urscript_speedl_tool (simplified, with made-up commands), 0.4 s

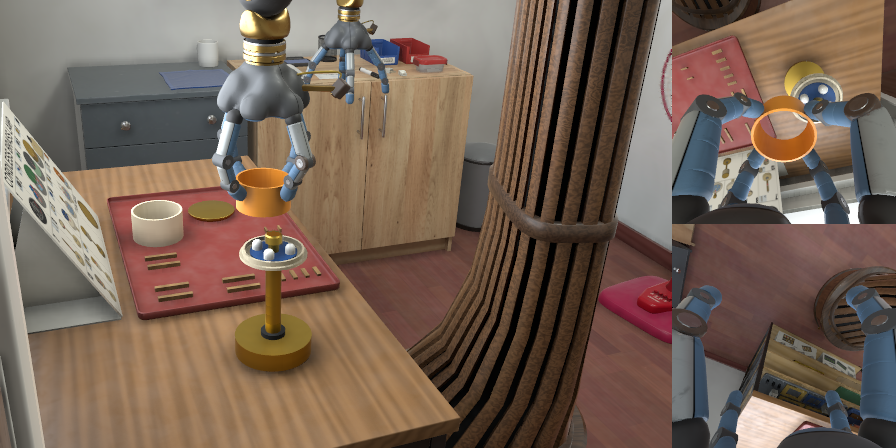R 48 521 2017, 0 100 0, 9 0 -100, 195, tips 0 -110 179, 109 0 179, 0 109 179, -109 0 179. L -91 417 1046, -1 100 0, 76 1 -65, 77, tips 0 48 178, 48 0 178, 1 -48 178, -48 0 178. Base. Camera 681, 2 42 91, 100 -4 0

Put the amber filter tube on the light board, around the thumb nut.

right: speedl(in_tool([0.000, 0.001, -0.001, 0.00, 0.00, 0.00]), a=5)
right: rq_move(0)
right: set_thumb([0.000, 0.000, 0.000])
right: set_index([0.000, 0.000, 0.000])
right: set_middle([0.000, 0.000, 0.000])
right: set_ring([0.000, 0.000, 0.000])
left: speedl(in_tool([-0.068, 0.121, 0.039, 0.00, 0.00, 0.00]), a=5)
left: rq_move(174)
left: set_thumb([0.000, 0.000, 0.000])
left: set_index([0.000, 0.000, 0.000])
left: set_middle([0.000, 0.000, 0.000])
left: set_ring([0.000, 0.000, 0.000])
set_base([0.000, 0.000, 0.000])
